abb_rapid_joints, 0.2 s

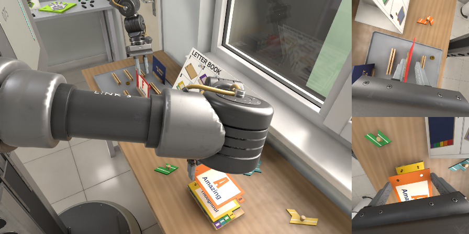R joints 80 21 -109 88 -67 -9 -123, 514 -175 105, 0 0 -100, 98 18 0, 101. L joints 83 63 -115 93 -46 19 -138, 453 398 137, -2 -45 -89, -98 -17 11, 26. Torso joints 836. Base. Camera 271 -577 730, 25 70 -67, 94 -33 0
T_ROB_R: MoveAbsJ [79.7,21.1,-109.3,88.2,-66.7,-8.9,-123.3], vmax, fine, tool0;
T_ROB_R: g_MoveTo 101.1;
T_ROB_L: MoveAbsJ [82.7,63.0,-115.3,93.2,-45.8,18.8,-137.9], vmax, fine, tool0;
T_ROB_L: g_MoveTo 26.2;
Set_torso [835.6];
Set_base [0.0,0.0,0.0];

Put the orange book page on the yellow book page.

T_ROB_R: MoveAbsJ [78.4,20.6,-109.9,86.3,-65.5,-9.3,-124.5], vmax, fine, tool0;
T_ROB_R: g_MoveTo 91.3;
T_ROB_L: MoveAbsJ [82.0,62.6,-115.4,92.4,-45.3,18.9,-138.2], vmax, fine, tool0;
